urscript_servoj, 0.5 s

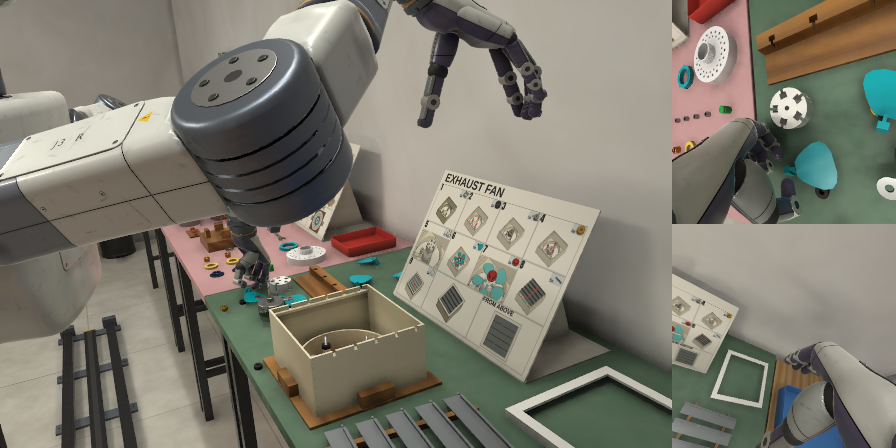R joints 101 29 -66 86 -114 99 -129, 623 -122 1260, 0 0 -100, 100 0 0, 96, tips 15 -12 123, 21 106 124, 4 106 125, -13 107 122, -28 104 102. L joints 13 92 -50 105 65 -58 69, 322 528 814, -42 -21 -88, -59 -67 45, 13, tips 18 -27 106, 18 -67 108, 6 -44 74, -10 -40 66, -21 -39 60. Torso joints 730. Base. Camera 353 -762 1346, 14 95 -29, 98 -17 -8
servoj([1.7556, 0.5013, -1.1464, 1.5063, -1.9877, 1.7197, -2.2545]) # right
rq_move(0) # right
set_thumb([0.015, -0.012, 0.123]) # right
set_index([0.021, 0.106, 0.124]) # right
set_middle([0.004, 0.106, 0.125]) # right
set_ring([-0.013, 0.107, 0.122]) # right
set_little([-0.028, 0.104, 0.102]) # right
servoj([0.2204, 1.6041, -0.8757, 1.8330, 1.1370, -1.0051, 1.2112]) # left
rq_move(220) # left
set_thumb([0.018, -0.027, 0.106]) # left
set_index([0.018, -0.067, 0.108]) # left
set_middle([0.006, -0.044, 0.074]) # left
set_ring([-0.010, -0.040, 0.066]) # left
set_little([-0.021, -0.039, 0.060]) # left
set_torso([0.730])
set_base([0.000, 0.000, 0.0000])

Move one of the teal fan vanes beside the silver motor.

servoj([1.7560, 0.5003, -1.1466, 1.5059, -1.9879, 1.7202, -2.2541]) # right
servoj([0.2117, 1.5956, -0.8835, 1.8290, 1.1203, -0.9915, 1.2226]) # left
rq_move(224) # left
set_thumb([0.018, -0.029, 0.106]) # left
set_index([0.018, -0.064, 0.108]) # left
set_middle([0.006, -0.043, 0.074]) # left
set_little([-0.022, -0.039, 0.059]) # left
